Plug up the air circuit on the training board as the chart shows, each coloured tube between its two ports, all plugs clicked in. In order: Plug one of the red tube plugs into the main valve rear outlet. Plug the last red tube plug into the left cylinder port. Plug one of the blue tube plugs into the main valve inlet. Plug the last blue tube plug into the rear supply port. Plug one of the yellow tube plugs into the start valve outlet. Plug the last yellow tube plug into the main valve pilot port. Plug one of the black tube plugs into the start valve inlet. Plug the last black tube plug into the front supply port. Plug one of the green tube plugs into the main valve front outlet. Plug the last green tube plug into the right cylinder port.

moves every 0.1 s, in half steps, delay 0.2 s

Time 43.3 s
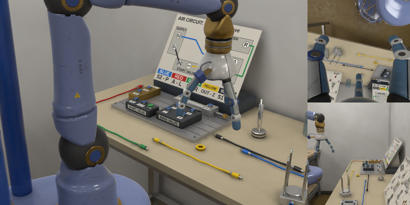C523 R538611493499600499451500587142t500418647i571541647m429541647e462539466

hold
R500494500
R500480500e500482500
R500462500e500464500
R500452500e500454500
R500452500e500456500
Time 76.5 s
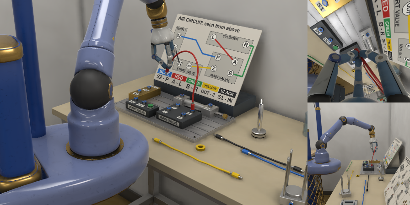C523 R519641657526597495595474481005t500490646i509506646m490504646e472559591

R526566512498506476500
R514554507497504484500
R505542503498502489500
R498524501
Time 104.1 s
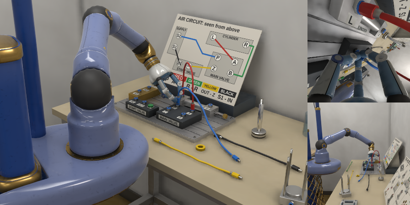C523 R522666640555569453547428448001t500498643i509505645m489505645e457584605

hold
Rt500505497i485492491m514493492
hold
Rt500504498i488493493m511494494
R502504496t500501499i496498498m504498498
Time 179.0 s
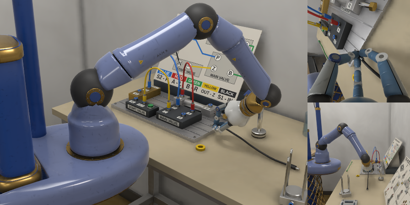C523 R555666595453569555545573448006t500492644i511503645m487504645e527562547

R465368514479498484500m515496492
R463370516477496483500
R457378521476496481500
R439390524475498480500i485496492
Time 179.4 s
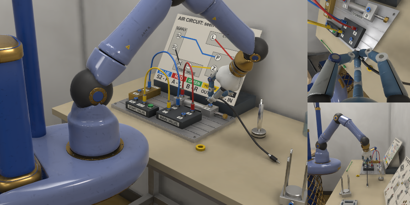C523 R549639598462581544554558439006t500492644i511503645m487503645e505543548

R414404526475498480500
R396424529476498478500
R386444529475498480500
R377464529475498480500t500503498
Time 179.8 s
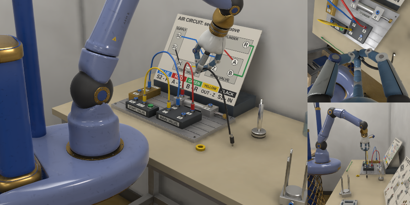C523 R535618602476593529562538431006t500492644i511503645m487503645e483531544

R370480530476496481500
R367494529479496481500
R369504528479498481500
R371516537476500478500t500503499
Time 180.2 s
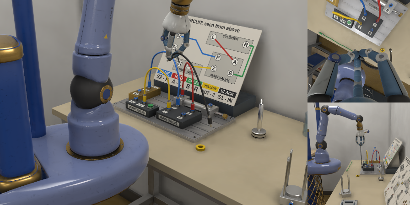C523 R509612608490599513568516428006t500492644i511503645m487503645e469528537

R378528552473498478500m516497492
R398548572472498477500
R424564589474498475500
R462578601475498477500m516496491
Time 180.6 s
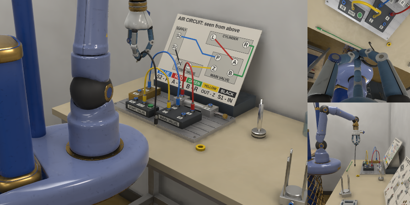C523 R484616616506600495569492428006t500492644i511503645m488504645e467530547

R496588603479498479500
R517594596482500482500t500502499
R520592588483500480500i484496492
R518584577484498482500
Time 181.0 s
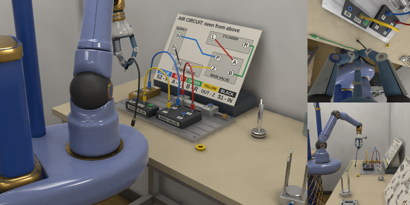C523 R478632636523595477567468433005t500492644i511503645m488503645e467546579

R518578564486498483500
R516570544487498485500
R515562527488498486500
R509550513490498488500
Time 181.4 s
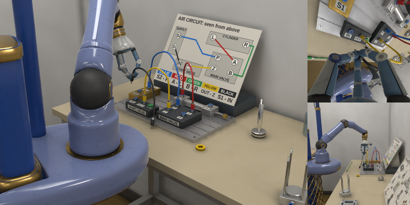C523 R481649651534588466562452438006t500492644i511503645m488503645e463568598

R504538505492498491500
R503522500
hold
Ri484497491
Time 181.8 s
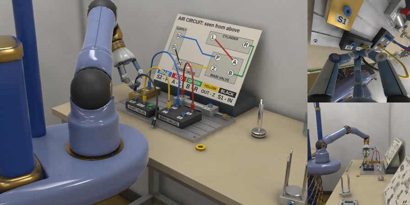C523 R482659653541582460559443443006t500492644i511503645m488503645e461579603

R502498499502500499500
Rm517497491
hold
Rt500501500
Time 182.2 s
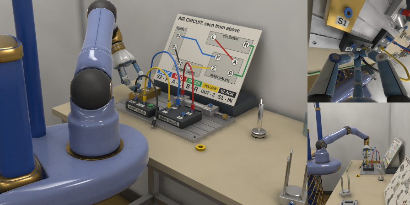C523 R483659653542582461558443442005t500492644i511503645m488503645e461578603

hold
R500500500
R499502498507500499500
R499504496511500498500
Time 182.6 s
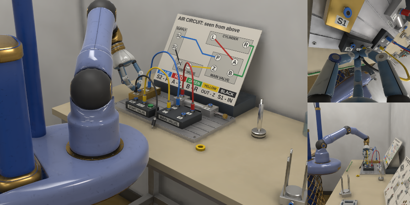C523 R483659653542582461558443442006t500492644i511503645m488504645e461578603

R499504496516500497500i483497491
R499504496516500497500
R499504498
hold
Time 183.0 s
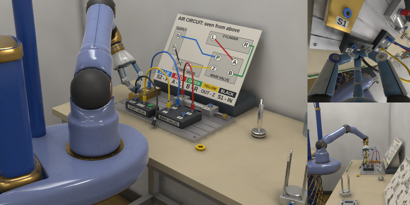C523 R483660653543584468557447437006t500492644i511503645m488504645e460572600

R500500500
hold
hold
R500502500
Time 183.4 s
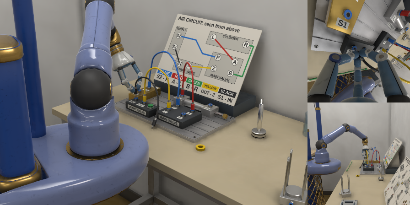C523 R482660653543585470557448436006t500492644i511503645m488504645e460571600

R500506500m517497490
R502508499
R502508499
R502508499m517497491
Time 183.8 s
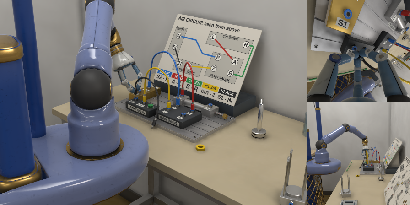C523 R482661653543585470557448436006t500492644i511503645m488503645e460572600

R502508499
hold
hold
hold
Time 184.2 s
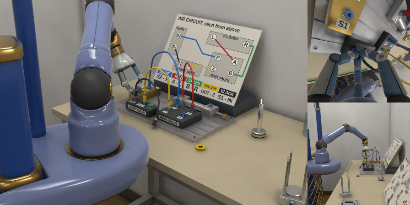C523 R483663653543585470557448436005t500492644i511503645m488503644e460572600

hold
R500504500
R500506500
Rt500501499
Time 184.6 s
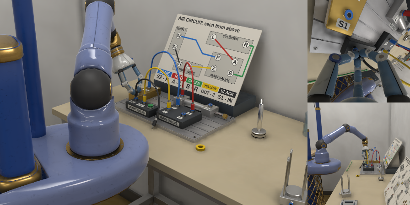C523 R483663653543585470557448436005t500492644i511503645m488504644e460572600

Ri483497491
hold
hold
R500506500t500506497i477493485m523494485
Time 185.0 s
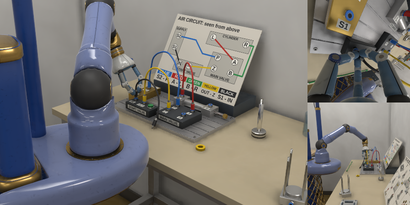C523 R483663653543585470557448436005t500492644i511503645m488504644e460573600

R499510498t500507496i475492483m525493483
R500512497m525492483
R502514499t500506497
R502516499i475493484m525493484
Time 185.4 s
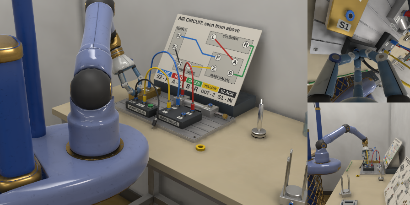C523 R483664653543585470557448436004t500494643i511503644m488503644e460573601

R500518497t500505498
hold
hold
R500502497
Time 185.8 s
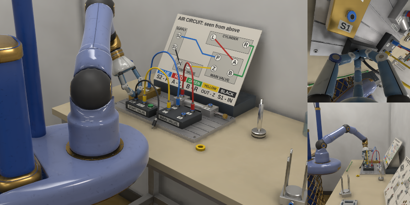C523 R483665653544585470557448436004t500494643i511503644m489504644e460574601

R502496496
R502494496i474493483
Rm525493483
hold
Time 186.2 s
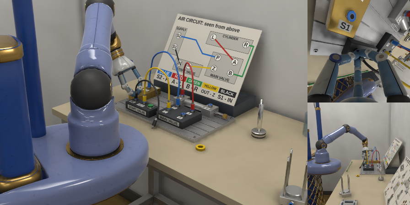C523 R483665653543585470557448436004t500493644i511502644m488503644e460573601

hold
R500496497
R500494497
hold
Ri475496484m526493483
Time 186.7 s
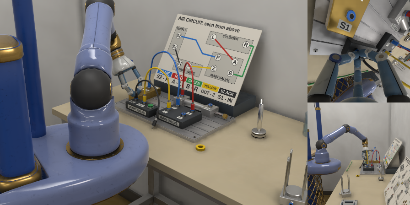C523 R483665653543585470557448436003t500493644i510501644m489503644e460573601

hold
hold
hold
R500504500i474496484
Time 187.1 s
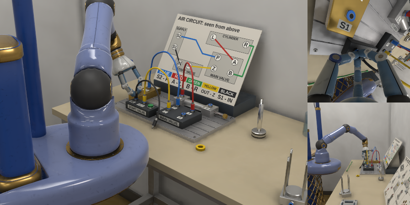C523 R483665653543585470557448436003t500493644i510501644m489503644e460573600

R502512499
R502512499i474496484m525493483
Rt500503498i482494489m518493488
R502504499t500501500i493499497m507497497
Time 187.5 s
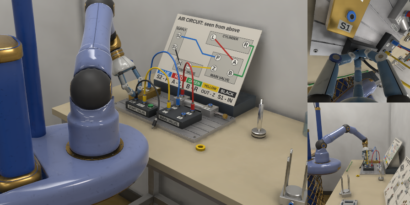C523 R483665653544585470557448436003t500494643i510501644m489504644e460574601

R500500497t500499500i501500500m500499500
R502498499t500498500i501501500m499500500
Rt500498500i501501500m498501500
R502500499t500498500i501502500
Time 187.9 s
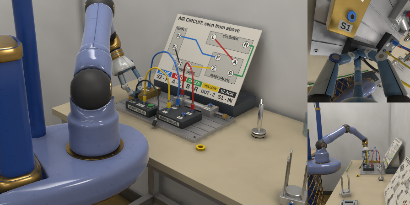C523 R483665653543585470557448436006t500492644i512501644m488504644e460574601

Rt500492501i505505501m495504501
Rt500490502i507509502m493507502
Rt500491502i508510502m495506502
Ri503506501m498503501
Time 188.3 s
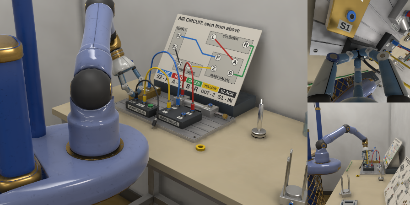C523 R483665653543585470557448436018t500485645i516505645m483507645e460574601

R500496500t500497501m500501501
R495484504i499500501
R487466506
R475446498503492503500t500503499i497499499m504498499
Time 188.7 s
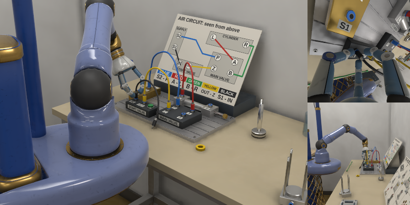C523 R483664653543585470557448436027t500479646i519511646m481511647e460573601

R463436484504480505500t500500501i499500500m501500500
R456444458505466509500t500499500
R455462438506456513500e502400422
R462478425506452516500
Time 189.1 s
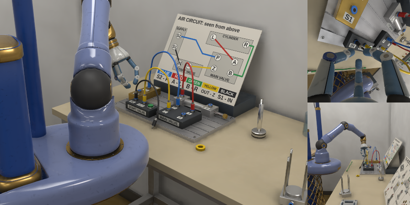C523 R476653650544587478567452443025t500480647i518511646m483510646e457560593

R468486419505450515500
R477492424503450516500
R490496433500450518500
R509500440497450518500
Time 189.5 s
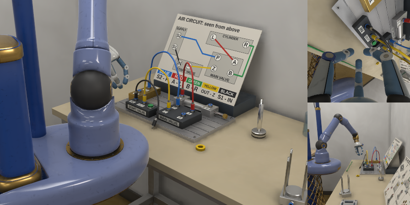C523 R469650635539592498588462470026t500479646i518511647m482510646e459542574

R524502448496450517500
R543504455496450517500
R557504462496450517500
R569506467493450516500
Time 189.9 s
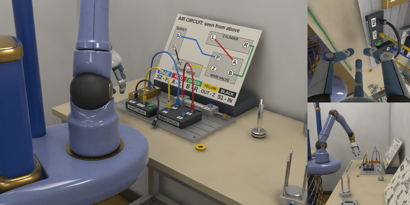C523 R473650624526596508596473505026t500479646i518511647m482510647e465535561

R576508472492450515500
R579510472490450513500
R577508473489450512500
R570514477491454511500
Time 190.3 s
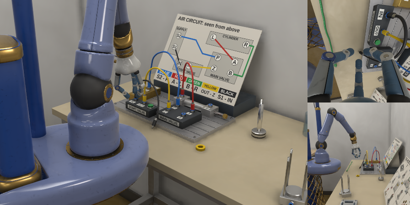C523 R488652618512599510590485541026t500479646i518511647m482510647e475533554

R559520483489460509500
R545530488491468505500
R530540492493474504500
R516540497495480504500
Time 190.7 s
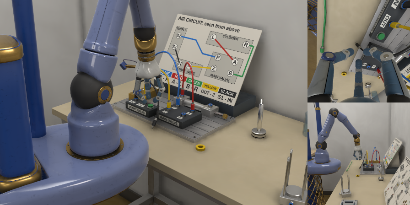C523 R500656614503600505575494566026t500479646i518511647m482510647e485536555

R507534499497486503500
R502518499
R499506498
hold
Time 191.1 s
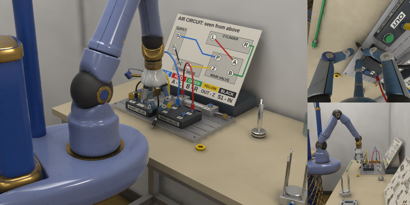C523 R502663613501600503568497573026t500479646i518511647m482510647e490539559

hold
R500512500500498500500
R500524500
R501534502502496499500
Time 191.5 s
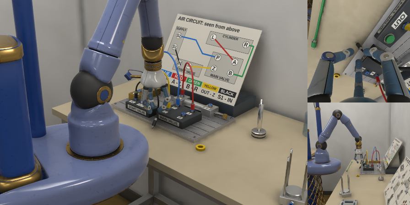C523 R502664613501600503568497574026t500479646i518511647m482510647e491540560

R500540500
R498538501502498499500
R498532501502498499500
R500524500
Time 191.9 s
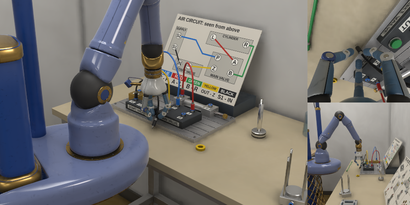C523 R502672614502600504566496575026t500479646i518511647m482510647e493543565

R499518498
R500508500
R500502500
hold
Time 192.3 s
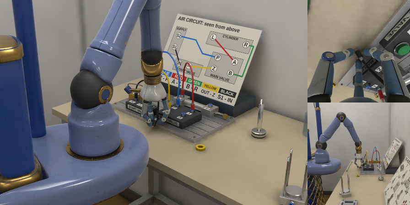C523 R502676614502600504566496575026t500479646i518511647m482510647e493545567

Rt500504500i496497500m504498500
hold
Rt500504500i495497500m504497500
Rt500504500i495497500m504497500
Rt500504500i495497500m504497500
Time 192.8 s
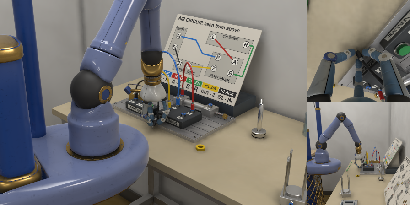C523 R502676614502600504566495575018t500482646i514508647m486508647e493545567

Rt500504501i497498500m505498500
Rt500504500i500500499m500501499
Rt500502499i494497497m505498497
Rt500506496i487493493m511494494
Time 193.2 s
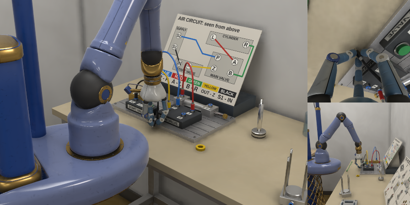C523 R502676614502600504566495575013t500486647i513507648m487507648e493545567

Rt500509494i482490490m516491491
Rt500510494m516491491
Ri484492491m516493491
Ri485493491
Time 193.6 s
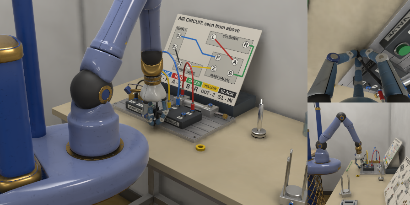C523 R502676614502600504566495575009t500487646i510505646m488505646e493545567

hold
hold
R496480501500502500500
R487458500502504499500
R471440503503508497500
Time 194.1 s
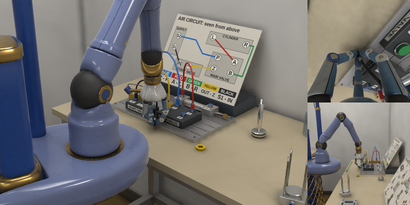C523 R502675614502600504566495575009t500487645i510505646m488505646e493544567

R452432509505514496500
R426436518505520493500
R404446527506524492500e430474483
R389456540508526491500e435484498
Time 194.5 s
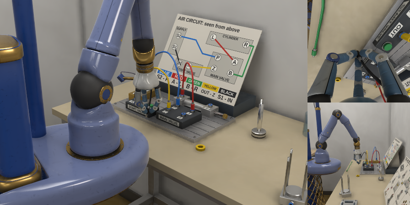C523 R492661616506600507573491568009t500487645i510505646m488505646e482537560

R388462551508528491500
R402472573507530489500
R419484596507530489500
R440494615507530489500
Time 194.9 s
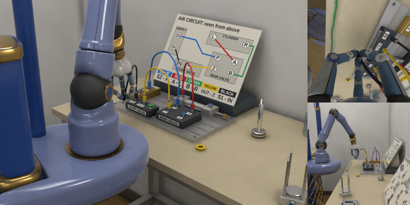C523 R470653626515598510584482552009t500488645i510505646m488505646e469536563

R462500625507528489500
R492500626507528489500
R519498621505528488500
R551494606507528486500i485494491m517494491
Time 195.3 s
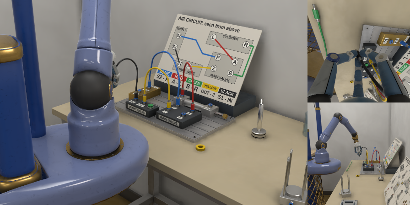C523 R462652651525596509591473533009t500488645i510505646m488505646e462547580

R574490589507528486500
R589486564505526488500
R590492541504522489500
R572514520502518490500
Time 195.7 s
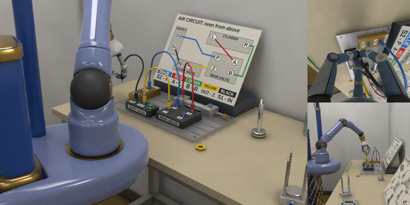C523 R474650670535593505593464513008t500488645i510505646m488505646e461560593

R548536509502516490500
R524542503502512493500
R508536501502508496500
R503520497
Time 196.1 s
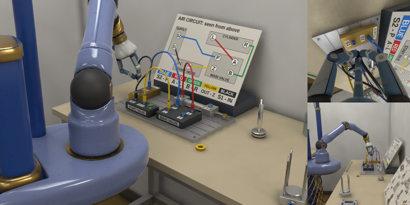C523 R485656673541591501591459502008t500488645i510505646m488505646e463567597

Ri484495492
hold
hold
hold
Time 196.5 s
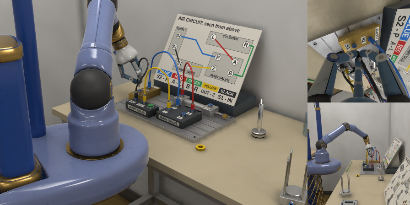C523 R486658673542591501591458500009t500488645i510505646m488506646e462569598

R502502499501500502500
R504506499503500503500
R504508499505500503500
R506508500505500503500
